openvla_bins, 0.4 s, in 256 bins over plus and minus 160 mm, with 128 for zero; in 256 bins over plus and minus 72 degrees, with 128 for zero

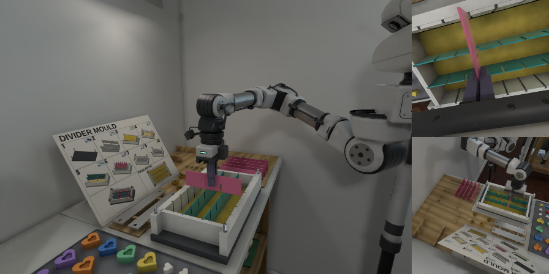R 19 132 667, 2 97 24, 42 -22 88, 2. Base. Camera 397, -3 -97 -24

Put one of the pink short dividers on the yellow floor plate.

128 132 129 128 128 128 1 128 128 128
